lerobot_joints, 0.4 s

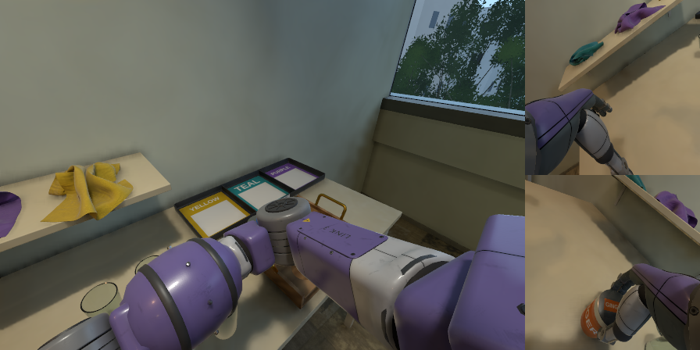R joints 93 21 -89 119 31 -82 72, 427 68 869, 0 0 -100, 91 42 0, 55, tips 15 10 124, 24 80 125, 6 80 125, -10 41 58. L joints 15 55 46 120 67 -94 3, 384 455 1003, 0 0 -100, -100 1 0, 96, tips 15 12 123, 21 -106 124, 4 -106 125, -13 -107 122. Torso joints 416. Base. Head -41 29. Camera 160 -60 1322, 65 -58 -49, -66 -75 0
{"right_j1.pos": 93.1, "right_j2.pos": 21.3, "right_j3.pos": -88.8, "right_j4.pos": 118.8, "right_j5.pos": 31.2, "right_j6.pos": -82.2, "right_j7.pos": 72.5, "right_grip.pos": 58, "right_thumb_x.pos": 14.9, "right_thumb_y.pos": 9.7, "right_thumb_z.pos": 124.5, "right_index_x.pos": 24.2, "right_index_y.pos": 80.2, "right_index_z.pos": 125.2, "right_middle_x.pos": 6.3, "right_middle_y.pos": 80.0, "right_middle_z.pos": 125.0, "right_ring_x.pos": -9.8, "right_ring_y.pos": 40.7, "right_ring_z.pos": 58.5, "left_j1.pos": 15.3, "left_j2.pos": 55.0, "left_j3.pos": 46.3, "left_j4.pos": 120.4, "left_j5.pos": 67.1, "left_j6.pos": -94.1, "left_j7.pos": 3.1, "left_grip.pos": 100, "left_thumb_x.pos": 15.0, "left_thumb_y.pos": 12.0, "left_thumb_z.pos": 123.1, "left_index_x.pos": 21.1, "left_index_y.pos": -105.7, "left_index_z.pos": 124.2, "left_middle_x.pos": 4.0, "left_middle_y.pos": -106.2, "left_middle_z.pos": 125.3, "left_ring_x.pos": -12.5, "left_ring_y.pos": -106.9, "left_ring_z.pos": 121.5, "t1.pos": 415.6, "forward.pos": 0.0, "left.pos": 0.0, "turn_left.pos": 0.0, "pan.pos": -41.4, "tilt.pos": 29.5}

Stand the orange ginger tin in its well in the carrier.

{"right_j1.pos": 98.7, "right_j2.pos": 20.4, "right_j3.pos": -83.2, "right_j4.pos": 122.4, "right_j5.pos": 39.1, "right_j6.pos": -89.5, "right_j7.pos": 73.6, "right_grip.pos": 42, "right_thumb_x.pos": 16.1, "right_thumb_y.pos": 24.5, "right_thumb_z.pos": 122.8, "right_index_x.pos": 23.5, "right_index_y.pos": 72.5, "right_index_z.pos": 124.5, "right_middle_x.pos": 6.2, "right_middle_y.pos": 73.3, "right_middle_z.pos": 123.9, "right_ring_x.pos": -9.8, "right_ring_y.pos": 41.4, "right_ring_z.pos": 57.2, "left_j1.pos": 15.2, "left_j2.pos": 54.9, "left_j3.pos": 46.3, "left_j4.pos": 120.4, "left_j5.pos": 67.1, "left_j6.pos": -94.0, "left_j7.pos": 3.1, "left_grip.pos": 100, "left_thumb_x.pos": 15.0, "left_thumb_y.pos": 12.0, "left_thumb_z.pos": 123.1, "left_index_x.pos": 21.1, "left_index_y.pos": -105.7, "left_index_z.pos": 124.2, "left_middle_x.pos": 4.0, "left_middle_y.pos": -106.2, "left_middle_z.pos": 125.3, "left_ring_x.pos": -12.5, "left_ring_y.pos": -106.9, "left_ring_z.pos": 121.5, "t1.pos": 415.8, "forward.pos": 0.0, "left.pos": 0.2, "turn_left.pos": 0.0, "pan.pos": -41.4, "tilt.pos": 29.5}
